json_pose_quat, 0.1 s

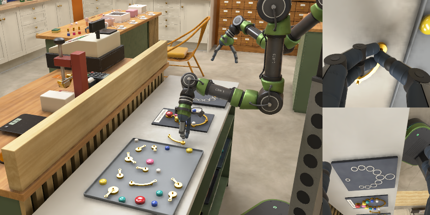R 700 -230 993, -14 22 -97, -84 -54 0, 126, tips 0 -75 146, 12 74 147, -12 74 147. L 307 450 860, 0 0 -100, -54 84 0, 0, tips 0 6 144, 12 -4 146, -12 -5 145. Base. Camera -712 1380 1608, 72 -57 -41, -62 -79 0
{"right": {"position": [0.700, -0.230, 0.993], "rotation": [0.062, -0.871, 0.474, 0.115], "gripper": 0.126, "thumb": [0.000, -0.075, 0.146], "index": [0.012, 0.074, 0.147], "middle": [-0.012, 0.074, 0.147]}, "left": {"position": [0.307, 0.450, 0.860], "rotation": [0.000, 0.279, -0.960, 0.002], "gripper": 0.000, "thumb": [0.000, 0.006, 0.144], "index": [0.012, -0.004, 0.146], "middle": [-0.012, -0.005, 0.145]}, "base": [0.000, 0.000, 0.000]}

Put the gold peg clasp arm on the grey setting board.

{"left": {"position": [0.307, 0.450, 0.859], "gripper": 0.033, "thumb": [0.000, 0.034, 0.152], "index": [0.012, -0.034, 0.153], "middle": [-0.012, -0.038, 0.152]}, "base": [0.000, 0.000, 0.001]}
